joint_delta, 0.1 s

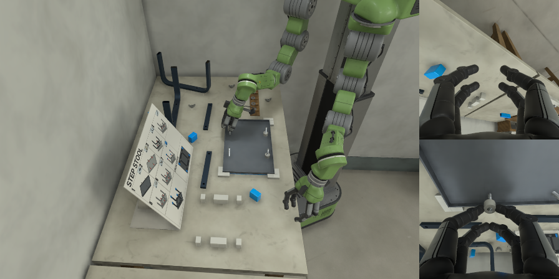R joints -30 -3 34 84 117 129 94, 505 -33 912, 31 -15 -94, 44 90 0, 16, tips 18 -14 146, 18 18 146, -18 6 144, -18 -6 144. L joints 43 0 39 78 56 -125 -78, 472 498 937, 34 4 -94, -13 99 0, 37, tips 18 27 147, 18 -27 146, -18 -26 147, -18 27 147. Torso joints 759. Base. Camera 927 926 1874, -23 -67 -71, -93 36 -4

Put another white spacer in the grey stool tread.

R499501491501509487511485t500511496i500482492m500493497r500507497 L500500500500500500500501t500500500i500500500m500500499r500499499 B500500500
